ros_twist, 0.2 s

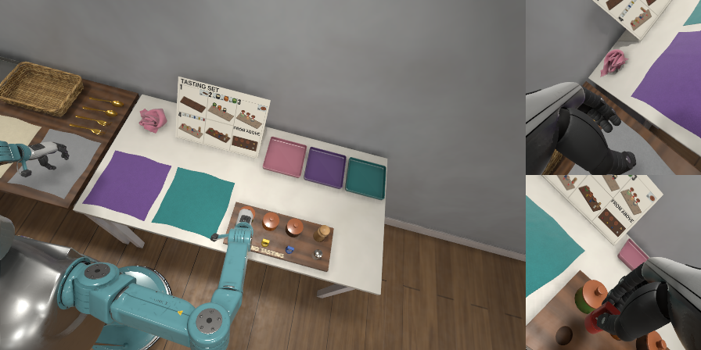R 364 -549 980, 0 0 -100, 100 -6 0, 8, tips 16 36 124, 21 58 125, 4 58 125. L 467 217 982, 0 0 -100, -94 33 0, 41, tips 15 -19 124, 21 -74 125, 4 -75 125. Base. Camera 36 -581 2051, 46 0 -89, 18 -98 10

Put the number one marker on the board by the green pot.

right_twist: {linear: {x: -0.015, y: 0.014, z: -0.132}, angular: {x: 0.00, y: 0.00, z: 0.00}}
right_gripper: {position: 0.000}
right_thumb: {thumb_x: 0.000, thumb_y: 0.000, thumb_z: 0.000}
right_index: {index_x: 0.000, index_y: 0.000, index_z: 0.000}
right_middle: {middle_x: 0.000, middle_y: 0.000, middle_z: 0.000}
left_twist: {linear: {x: 0.000, y: 0.000, z: 0.000}, angular: {x: 0.00, y: 0.00, z: 0.00}}
left_gripper: {position: 0.040}
left_thumb: {thumb_x: 0.000, thumb_y: 0.000, thumb_z: 0.000}
left_index: {index_x: 0.000, index_y: 0.000, index_z: 0.000}
left_middle: {middle_x: 0.000, middle_y: 0.000, middle_z: 0.000}
cmd_vel: {linear: {x: 0.000, y: 0.000}, angular: {z: 0.00}}
